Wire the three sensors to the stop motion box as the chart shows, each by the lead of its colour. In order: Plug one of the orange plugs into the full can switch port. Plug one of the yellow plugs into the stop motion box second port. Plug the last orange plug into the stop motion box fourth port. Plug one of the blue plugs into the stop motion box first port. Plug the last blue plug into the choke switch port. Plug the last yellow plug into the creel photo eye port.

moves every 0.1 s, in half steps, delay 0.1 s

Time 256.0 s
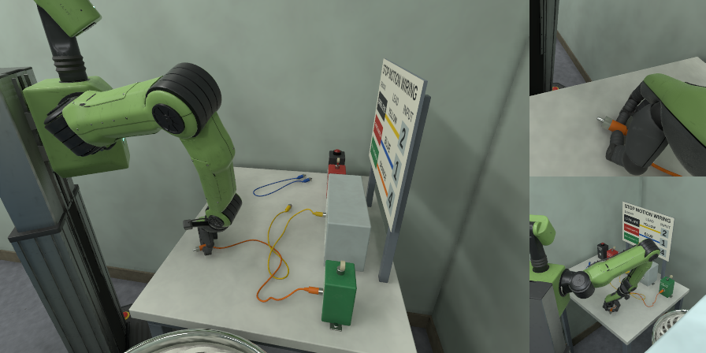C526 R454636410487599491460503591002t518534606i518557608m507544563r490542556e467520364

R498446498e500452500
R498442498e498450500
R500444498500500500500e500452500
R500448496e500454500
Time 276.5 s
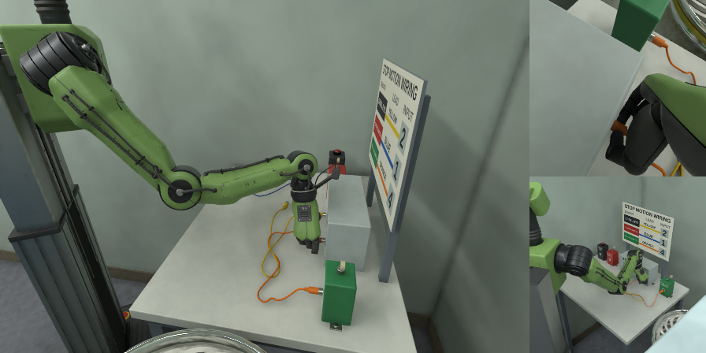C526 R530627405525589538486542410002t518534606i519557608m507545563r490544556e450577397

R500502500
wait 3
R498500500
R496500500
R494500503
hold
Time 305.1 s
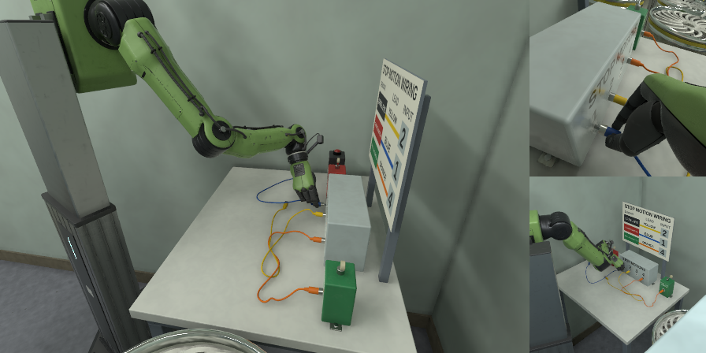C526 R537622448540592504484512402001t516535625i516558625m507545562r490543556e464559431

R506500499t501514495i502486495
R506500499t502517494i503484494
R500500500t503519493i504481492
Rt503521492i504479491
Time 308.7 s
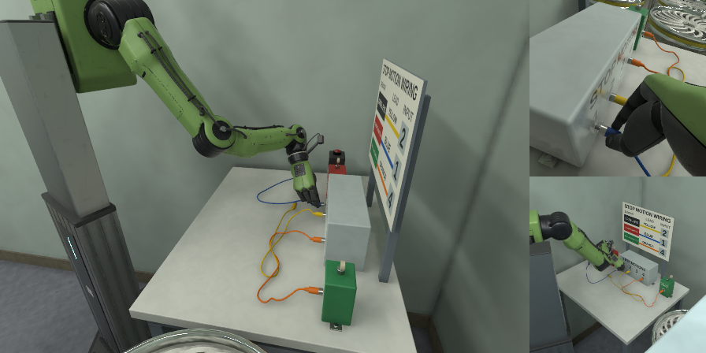C526 R537622448540591504484512402001t516535624i516558625m507545562r490543556e464559431

hold
hold
hold
hold
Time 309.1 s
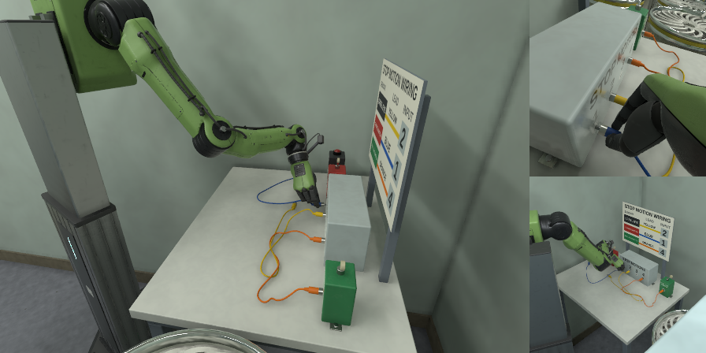C526 R537622448540591504484512402001t516535624i516558625m507545562r490543556e464559431

hold
hold
hold
hold
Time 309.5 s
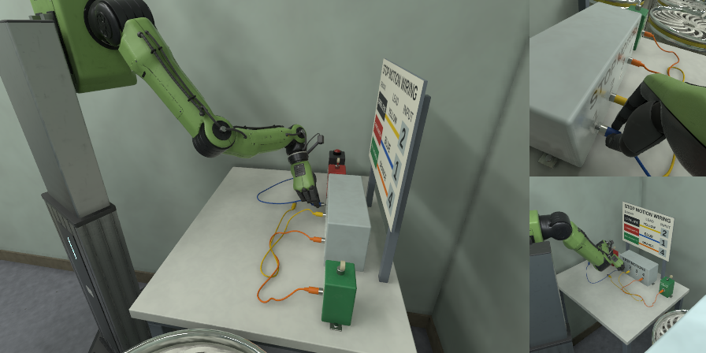C526 R537622448540591504484512402001t516535624i516558625m507545562r490543556e464559431

hold
hold
hold
hold
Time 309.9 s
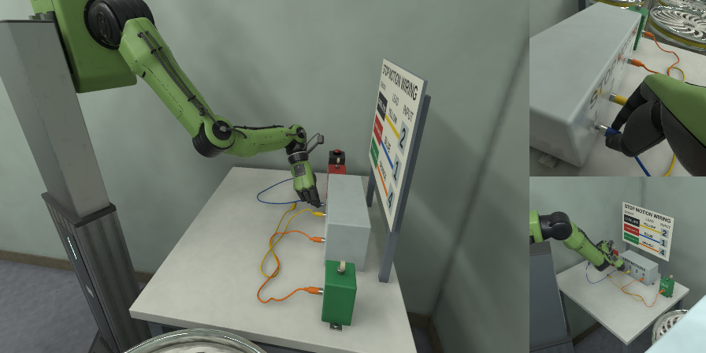C526 R537622448540591504484512402001t516535624i516558625m507545562r490543556e464559431

hold
hold
R502500500
R504500498
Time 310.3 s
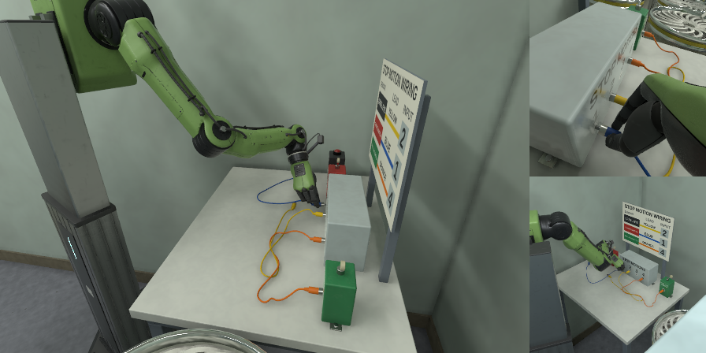C526 R537622448540591504484512402001t516535624i516558625m507545562r490543556e464559431

R504500500
R506500499t504513496i501488496
Rt505515495i502485494
R506498499t506518494i503483494
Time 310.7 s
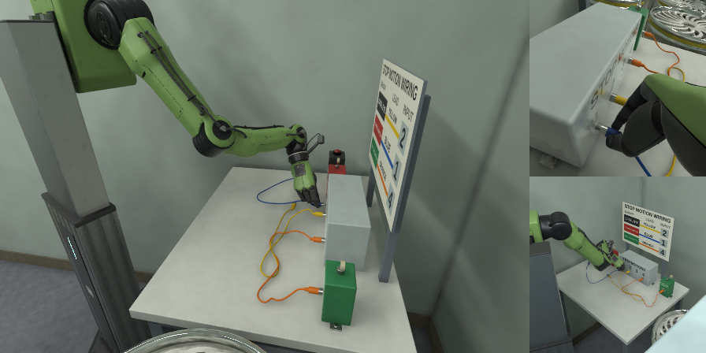C526 R537623448540592504484512402001t516536624i516558625m507545562r490543556e464559431

R508498499t506520492i504481492
R510500499t506522491i504479491
R510500499t505523491i502477489
R510500499t505522491
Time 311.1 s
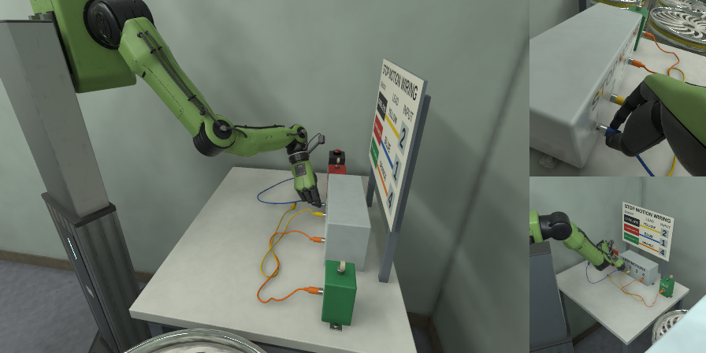C526 R538622448540592504484512402000t516536624i516558625m507545562r490543556e464559432

R510500497i504478490
R512500497
hold
R512500499
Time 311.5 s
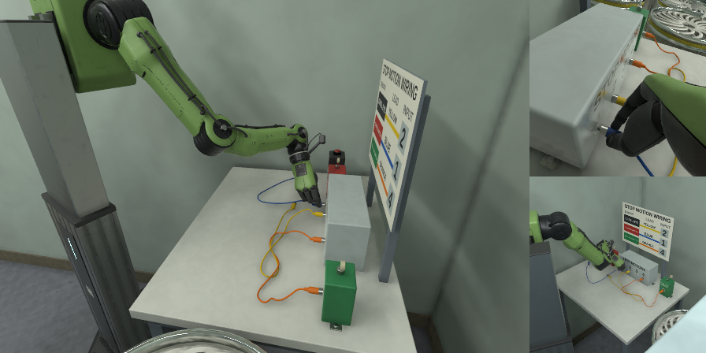C526 R538622448540592504484511402000t516536624i518558625m507545562r490543556e465559432

R514500501
hold
R516500499t508522491
hold
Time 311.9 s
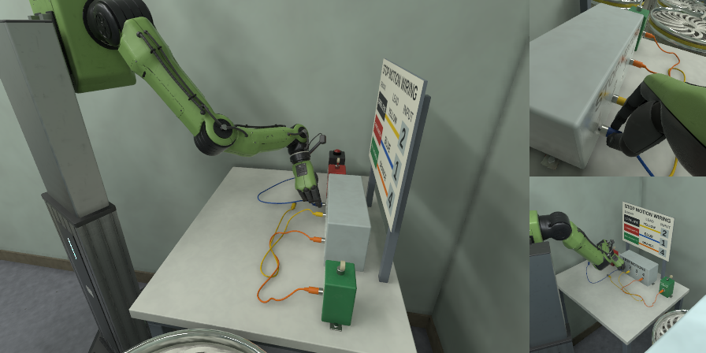C526 R538622448540592504484511402000t516537624i518558625m507545562r490543556e465559432

R516500499
hold
R512500499
hold
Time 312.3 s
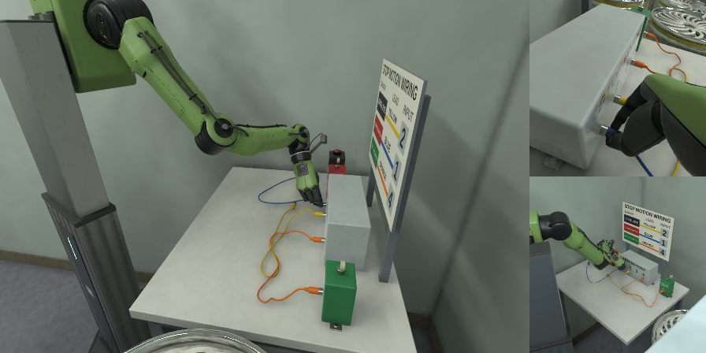C526 R539622448540592504484511402000t517536624i518558625m507545562r490543556e465559433

hold
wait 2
R508500499
R506500499
R504502500
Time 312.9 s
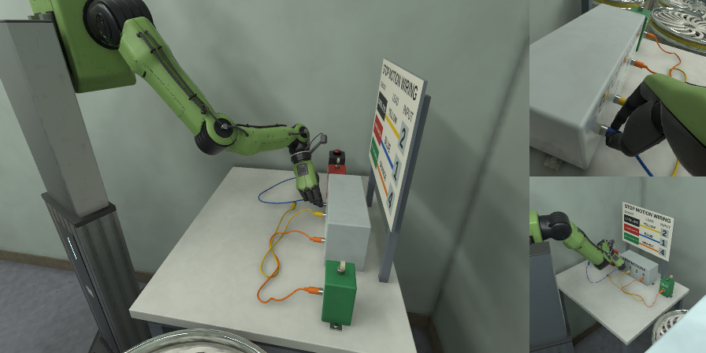C526 R539622448540592504484511402000t517536624i518557625m507545562r490543556e465559432

R500502500
R498502500
R498502500
R498502500
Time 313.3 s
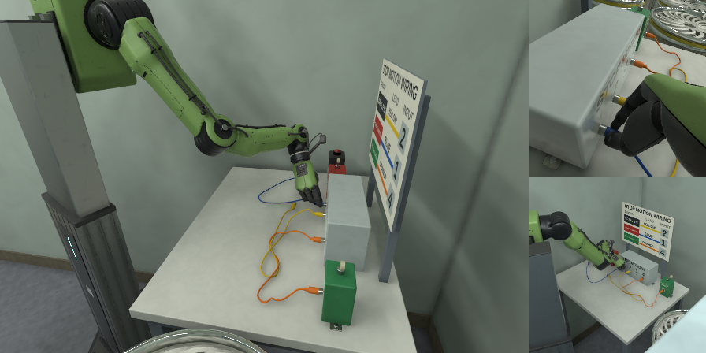C526 R539622448540591504484512402000t519536624i518557625m507545562r490543556e465559432

R496502500
Rt504516494i501484493
Rt500510497i499491496
Rt500512496i500488495
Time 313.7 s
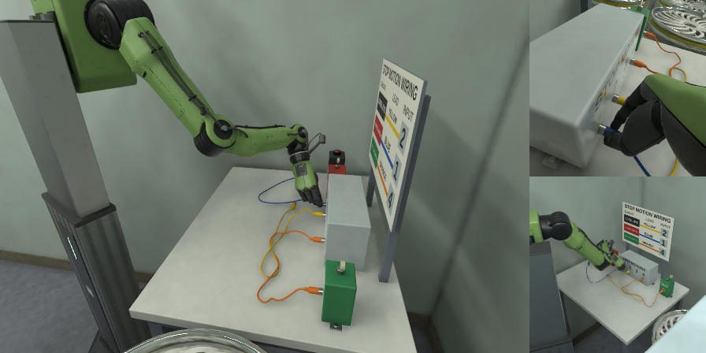C526 R538622448540591504484512402000t519536624i518557625m507545562r490543556e464559432

Rt501515495i501486495
Rt502518493i503484494
Rt502520492i503482493
R498500502t502523491i503480491
Ri504479491
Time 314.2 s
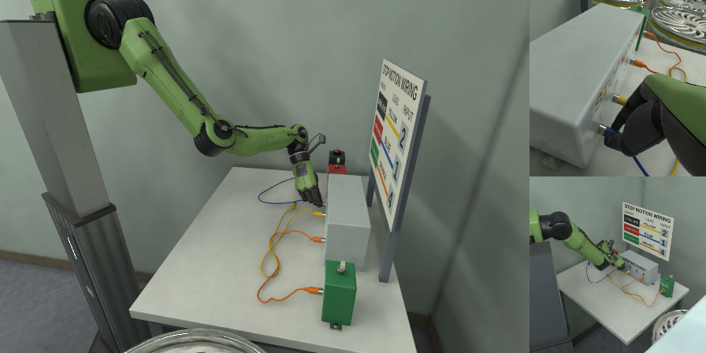C526 R538622448540591504484512402000t519536624i517557625m507545562r490543556e464559432

Rt501519493i499481491
Rt500516494i496482492
Rt497508497i501494498m500500502r500500501
R500504500t497505498i501497499r500500502
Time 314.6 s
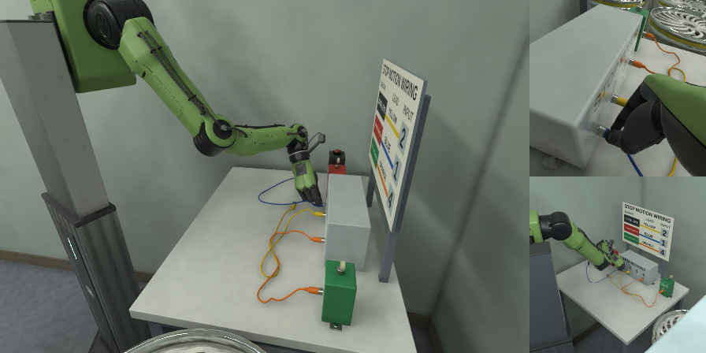C526 R538622448540591504484512402000t520541623i517553624m507545562r490543556e464559432

R500500500t496500499i500501499m500499504r500499503
R498494500498500500500t496492501i499508501m500500504r500499505
R494486501t497486502i498513502m500497507r500499505
R490482501496500500500t498486502i498512502m499499507r500499506
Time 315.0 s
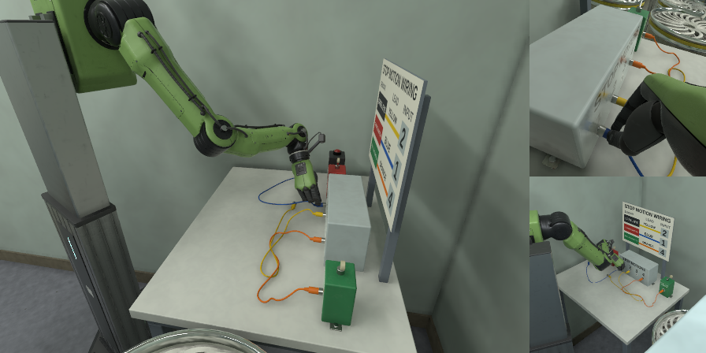C526 R538621448540592504484511402000t516537623i516558624m507544567r490542560e464559431

R486480503t499492501r500499505
R482482504t500497500i500502500
R482484504498500500500m500500501
R484488503498500502500
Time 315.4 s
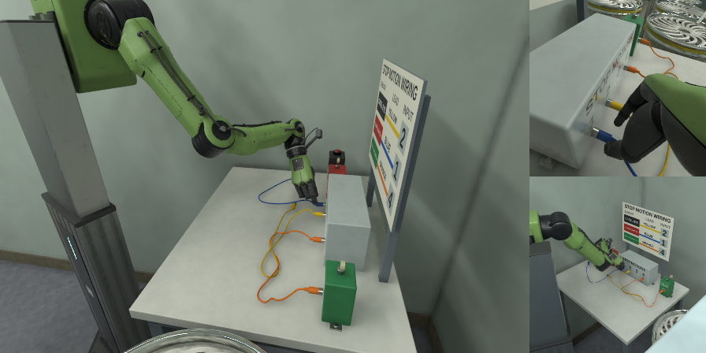C526 R535617448540592502484509402014t515526624i515567625m506543573r490541566e463559429

R490492503m500500501
hold
R500500500500500500500
hold
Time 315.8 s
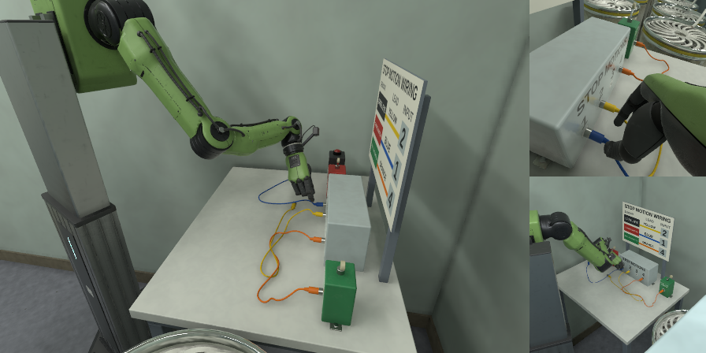C526 R533616449540592501484508402014t515526624i515567625m506543574r490541566e463559428

R502500500
R508502499
R516506499
R520512496502500500500
R522516496
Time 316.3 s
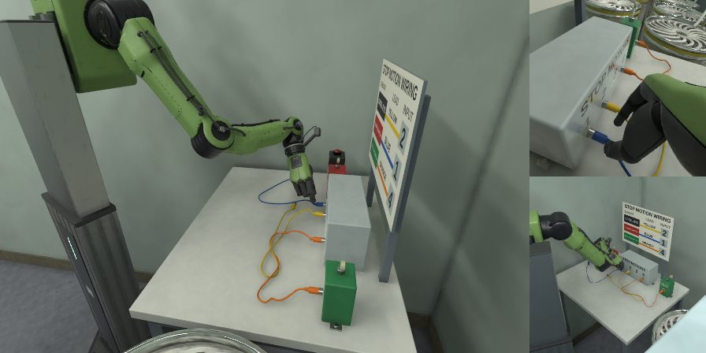C526 R535617448539592502484509402014t515526624i515567625m506543574r490541566e464559430

R518522496504500500500
R514524497504500498500
R508522499504500498500
R502520500
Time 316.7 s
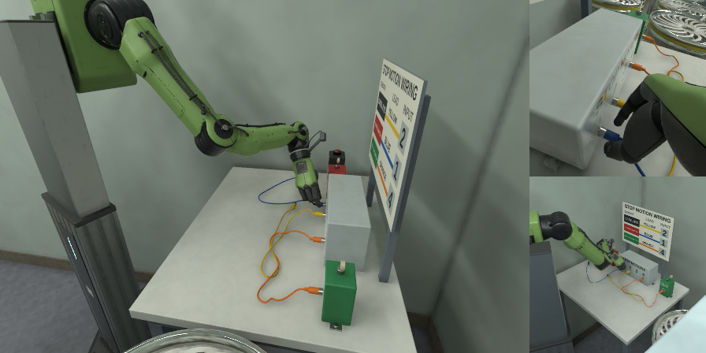C526 R539621448540592504484511402014t515526624i515567625m506543574r490541566e465559432

R498512500502500500500
R498504500
R500500500
hold
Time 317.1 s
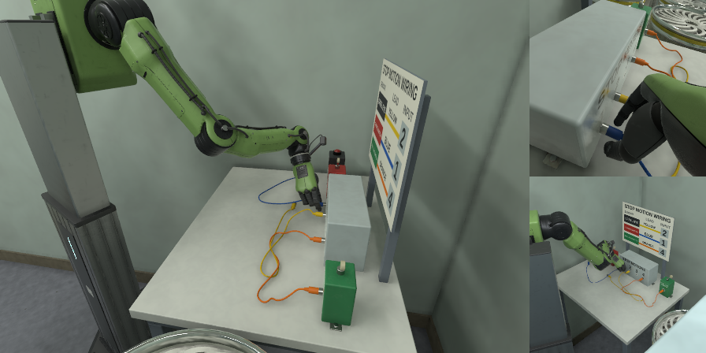C526 R539624448540591505484512402014t515526624i515567625m506543574r490541566e465559432

Rt500504500i500496500
Rt500505500i500495500
Rt500505500i500495500
Rt500504500i500495500
Rt500504500i501495500
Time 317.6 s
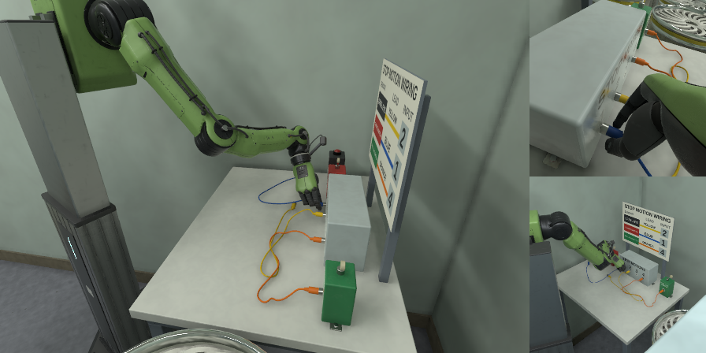C526 R539624448540591505484512402005t515532624i515561626m506543574r490541566e465559432

Rt500504500i501495500
Rt500499500
Rt501507497i501492497m500500499r500500499
Rt501516495i502485494m500500497r500500497
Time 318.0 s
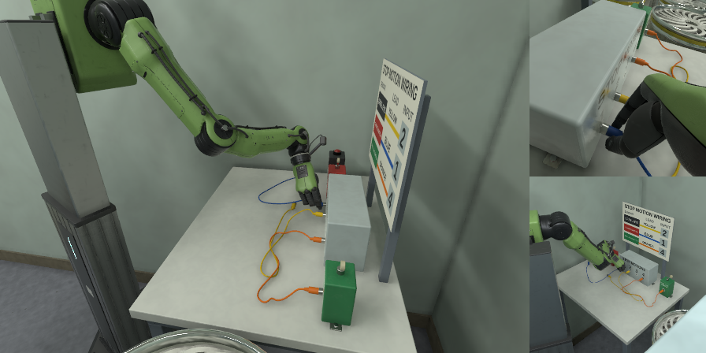C526 R539624448540591505484512402003t515533624i516558626m506543574r490541566e465559432

Rt502522492i503480491
Rm500500497r500500497
Rm500500497r500500497
Rm500500497r500500497
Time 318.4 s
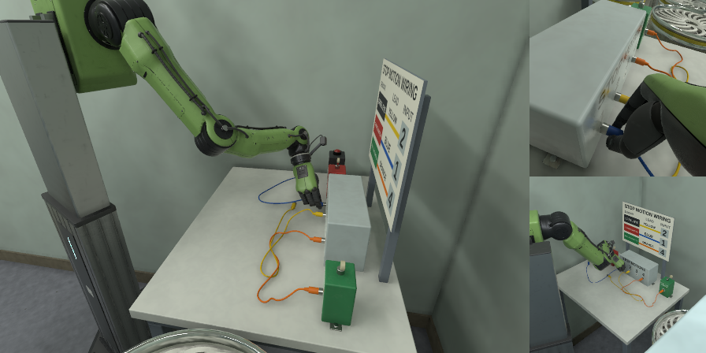C526 R539624448540591505484512402001t515535624i516557625m506544570r490541562e465559432

Rm500500497r500500497
hold
Rm500500497r500501497
R502498502
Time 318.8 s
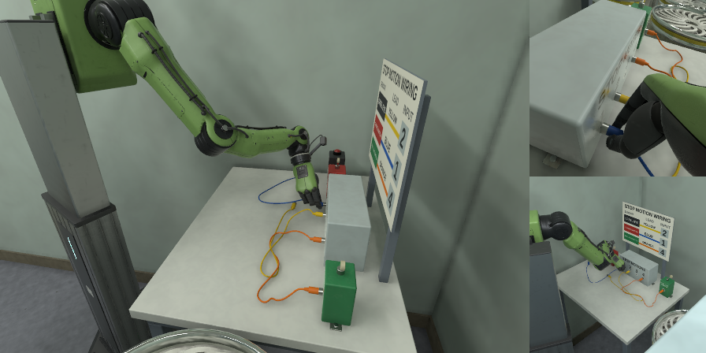C526 R539624448540591505484512402001t515535624i516557625m506544567r490541559e465559432

R504498500m500500497r500501498
R504498500
R506498501i504480492m500501497r499501499
R508498501
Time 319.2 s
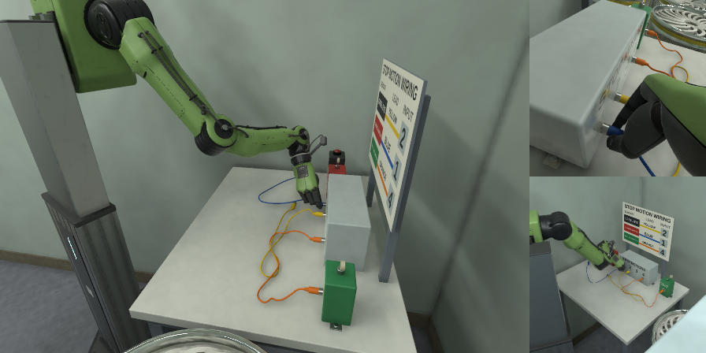C526 R539624447540592505484512402001t515536624i519558626m506544564r490542556e465559433

R510496503
R512494503t503518493i494479490
R516494503t503519493i493478489
R516492503
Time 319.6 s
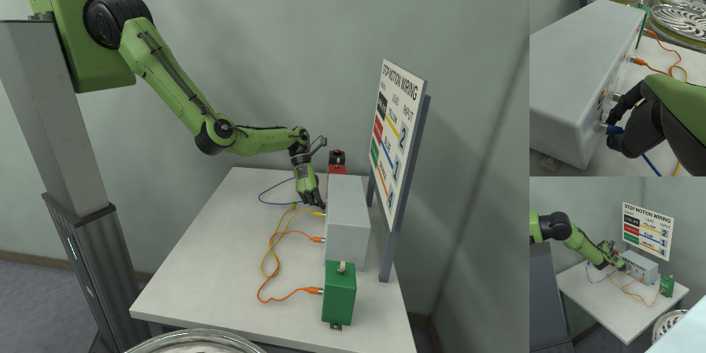C526 R539624447539592505483512402000t514536623i523557626m506545563r489543556e465559433

R514494503t507518493i497478490
R512496503t509519493i500479491
R512496501
R512498499
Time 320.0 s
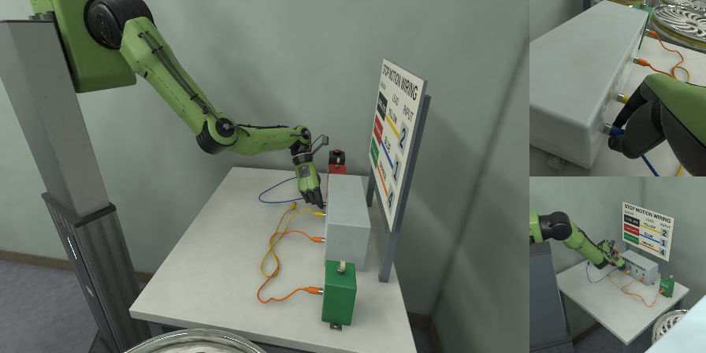C526 R540623448540592505484512402000t513536623i516558625m506545563r489543556e466558434

hold
hold
hold
Rt510519493i504480492
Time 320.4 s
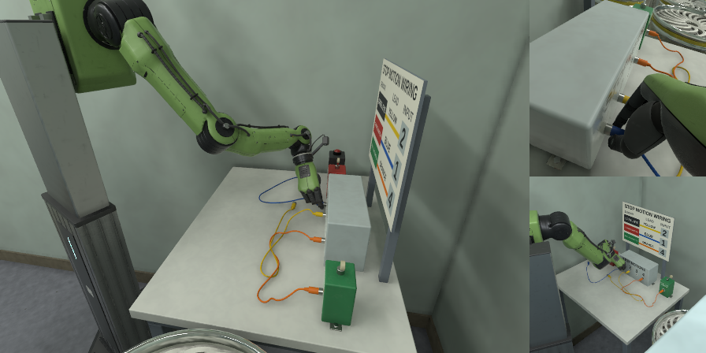C526 R540624448540592505484512402000t513536623i516558625m506545563r489543556e466558434

hold
hold
Rt502519493i497480491
hold
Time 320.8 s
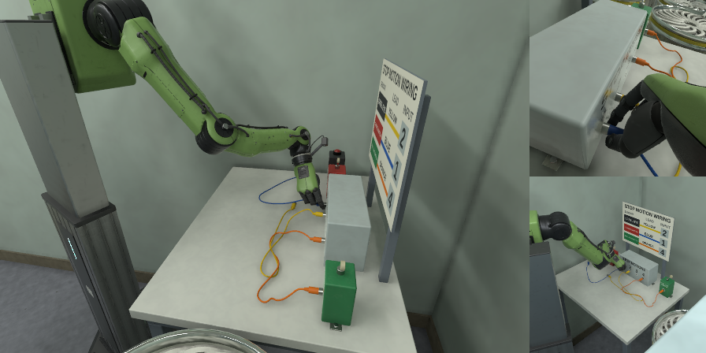C526 R539624447539592505483512402001t516535624i524557626m506545563r489543556e466559434

hold
hold
R512492503
R512492505
hold
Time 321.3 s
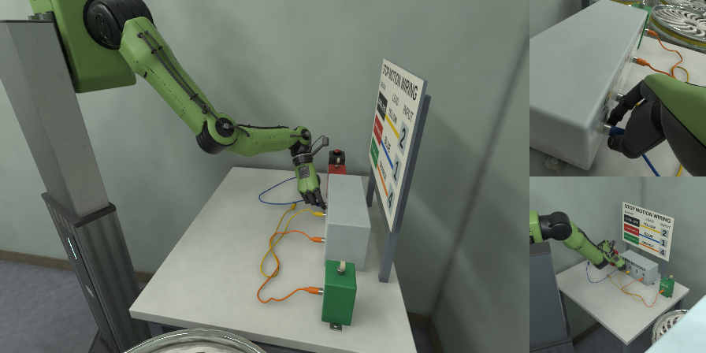C526 R540624447539592505483512402000t514536624i525557626m506545563r489543556e466558434

R513492507502498496500t506519493
hold
hold
hold
hold
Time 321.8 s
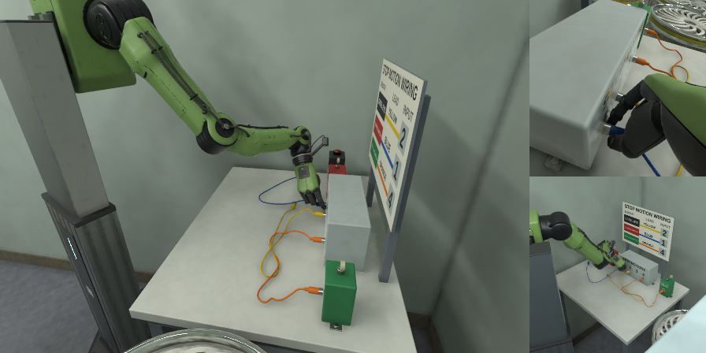C526 R540624447539592505483512402000t514536624i525558626m506545563r489543556e466559434

hold
hold
R510494505
R508494503t506519493i495478490
R506494503
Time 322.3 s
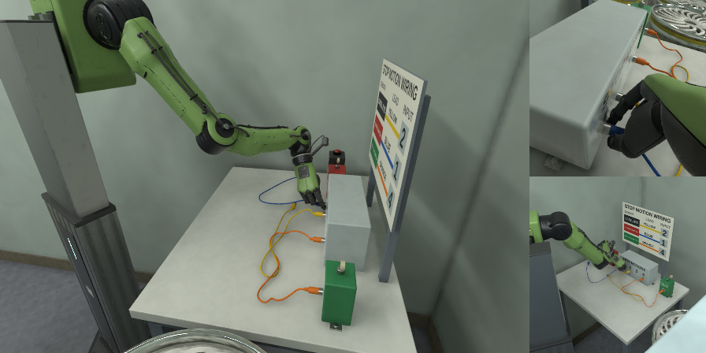C526 R540624447540592505483513402000t514536623i522558626m506545563r489543556e466559434

R502494502
R496496500498498500500
Rt507512496i503485494r500501499
Rt505510497i502487495
